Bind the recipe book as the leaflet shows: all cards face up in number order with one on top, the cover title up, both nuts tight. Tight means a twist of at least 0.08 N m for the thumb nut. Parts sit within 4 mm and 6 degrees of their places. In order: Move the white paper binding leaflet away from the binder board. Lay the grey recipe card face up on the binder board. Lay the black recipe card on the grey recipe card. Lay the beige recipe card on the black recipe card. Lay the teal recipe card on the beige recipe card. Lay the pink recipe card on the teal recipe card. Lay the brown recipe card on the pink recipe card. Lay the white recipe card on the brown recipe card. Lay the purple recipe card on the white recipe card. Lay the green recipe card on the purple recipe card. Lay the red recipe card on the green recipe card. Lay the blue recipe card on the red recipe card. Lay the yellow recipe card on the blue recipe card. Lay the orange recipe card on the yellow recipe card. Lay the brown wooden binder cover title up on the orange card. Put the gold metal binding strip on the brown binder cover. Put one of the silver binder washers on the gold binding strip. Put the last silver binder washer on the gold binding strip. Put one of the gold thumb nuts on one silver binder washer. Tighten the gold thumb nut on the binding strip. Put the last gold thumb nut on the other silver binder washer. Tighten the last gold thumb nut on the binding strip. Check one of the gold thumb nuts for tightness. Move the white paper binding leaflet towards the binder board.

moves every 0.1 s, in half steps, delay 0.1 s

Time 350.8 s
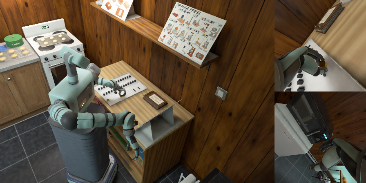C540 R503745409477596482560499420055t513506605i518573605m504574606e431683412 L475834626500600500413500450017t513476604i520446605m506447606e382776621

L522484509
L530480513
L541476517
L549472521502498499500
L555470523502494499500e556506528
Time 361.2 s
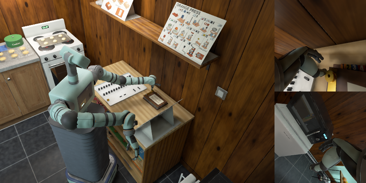C540 R503745409477596481560499420055t513506605i518573605m504574606e430683412 L550829652500600500490500400027t509479603i520439605m505439605e475776612

L516496478t505503501
L507496472t504505501
L498496471t503507501
L487498472t500507501
L478496481t498504500
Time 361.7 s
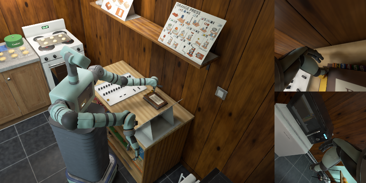C540 R504745409477595482560499420055t513506605i518573605m504574606e430683412 L554829646501600500490500400029t516480604i520439605m505439605e478775608

L473496491t497501500
L473496501
L473498511t496499500
L479498519t496497500
L487498525
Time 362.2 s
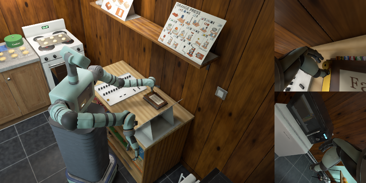C540 R504745408477596482560499420055t513506605i518573605m504574606e430683412 L548829645501600500490500400034t513486605i520439605m505439605e471781609

L499496526t498495499
L510496523t500494499
L518496517t502496499
L522496509
L523496497t505498500
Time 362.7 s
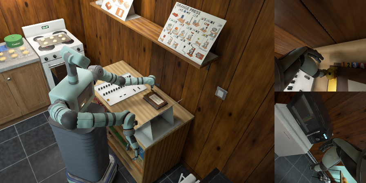C540 R503745409477595481560499420055t513506605i518573605m504574606e430683412 L550829652500600499490499400028t508480604i520439605m505439605e473778612

L522496486t505500501
L516496478t505503501
L507498472t504505501
L497498472t503507501
L487498472t501508501
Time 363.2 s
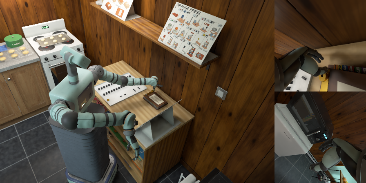C540 R504745409477595481560499420055t513506605i518573605m504574606e430683412 L554829647501600500490500400025t515477604i520439605m505439605e478775609

L477496480t499507501
L472496489t497505501e476520508
L469496499t497501500
L469496506t497498500
L478498517
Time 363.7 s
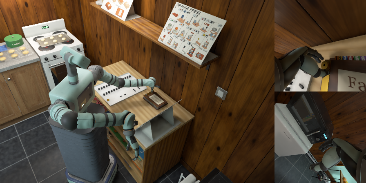C540 R503745409477596482560499420055t513506605i518573605m504574606e430683412 L548829644501600500490500400033t514485605i520439605m505439605e472781609

L487498525
L497496530t500498500
L511496527
L521496517
L528494507
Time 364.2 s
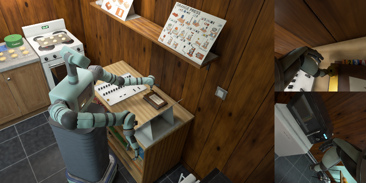C540 R503745409477595482560499420055t513506605i518573605m504574606e430683412 L548829651500600499490500400030t511482605i520439605m505439605e471779612

L528496494t503500500
L523496485t504502500
L513496488t504504500
Lt503506501
Lt502506501
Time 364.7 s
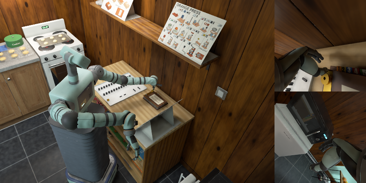C540 R504745409477595481560499420055t513506605i518573605m504574606e430683412 L554829651500600500490500400027t514478604i520439605m505439605e478774610

Lt501506501
Lt500506500
Lt499506500
Lt498506500
Lt497506500
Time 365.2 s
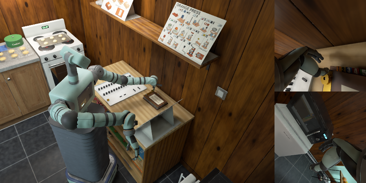C540 R504745409477595481560499420055t513506605i518573605m504574606e430683412 L554829651501600500490500400029t516481604i520439605m505439605e478774610

L496496495t496506501
L500496487
L502496476t495505501
L495496471t495505500
L487496472
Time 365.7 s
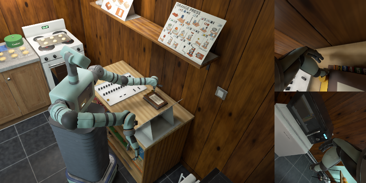C540 R504745409477595481560499420055t513506605i518573605m504574606e430683412 L555829648501600499490500400032t514484605i520439605m505439605e479774609

L480496480t496503500
L472498486t496501500
L469496496t499498500
L469496506t502496500
L477498515t503496500
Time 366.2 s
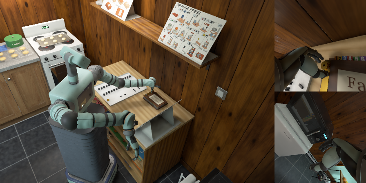C540 R503745409477596482560499420055t513506605i518573605m504574606e430683412 L548829644501600500490500400034t510486605i520439605m505439605e472781609

L484498525
L496496528
L508496527
L519494521
L524494509t501499500
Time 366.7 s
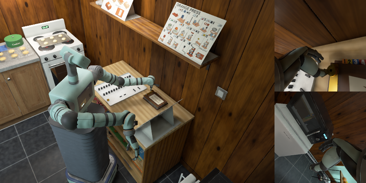C540 R503745409477595482560499420055t513506605i518573605m504574606e430683412 L548829651500600499490500400031t511483605i520439605m505439605e471780612

L528496497
L526496485t504500500
L519496478
L509496473t503505500
L499496468t502506501
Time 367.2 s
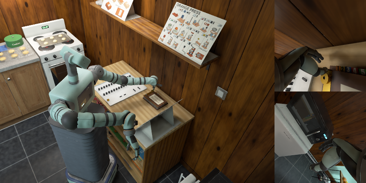C540 R504745409477595481560499420055t513506605i518573605m504574606e431683412 L554829650500600499490499400025t513477604i520439605m505439605e478774609

L488498471t500507501
L479498479t498506501e481518502
L473496485t498504500e476520505
L476494491t498500500e480518503
L481496492t498498500e486514501
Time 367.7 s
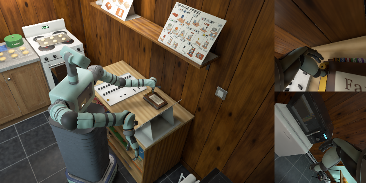C540 R503745409477596482560499420055t513506605i518573605m504574606e430683412 L550829644501600500490500400033t514485605i520439605m505439605e474779608

L490498493
hold
hold
hold
hold
L500496497
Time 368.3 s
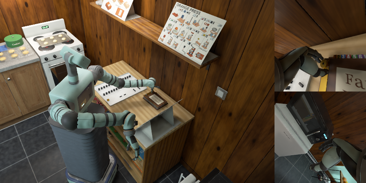C540 R504745409477595482560499420055t513506605i518573605m504574606e430683412 L549829643501600500490500400031t513482605i520439605m505439605e471781609

L506496495t500496500i500503500m500503500
Lt500494500i500505500m500505500
Lt500494500m500505500
Lt500494500i500505500m500506500
L497496500t500495500i500505500m500506500
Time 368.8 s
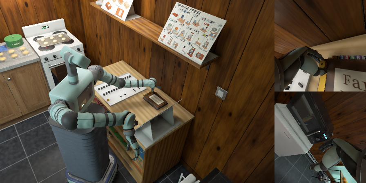C540 R504745409477595482560499420055t513506605i518573605m504574606e430683412 L550829642501600500490500400022t513478605i520443605m505443606e473781608

Lt500500499i500505500m500501500
Lt500493498i500502499m500503498
Lt501483494i499506497m500508496
Lt503473490i498510496m500512494
Lt503472489i498512496m500513495
L497496500500504500500m499513494
L497496500500526500500
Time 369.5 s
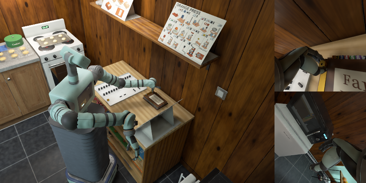C540 R504745409477595482560499420055t513506605i518573605m504574606e430683412 L550829642501600500490500401016t513475604i520447605m506446605e473781608

L497496500500548500500
L497496500500552500500
L497496500500546500500
L497496500500540500500
L497496500499534498500
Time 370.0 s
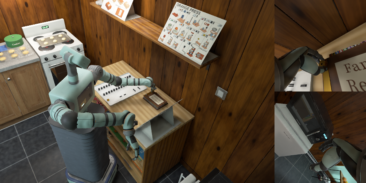C540 R503745409477595482560499420055t513506605i518573605m504574606e430683412 L550829642500600500452500412015t514474604i520447605m504446605e464782616

L497496500499530498500
L497496500500528500500
L497496500500528500500t500474489e487488525
L497496500500528500500
L497496500500526500500
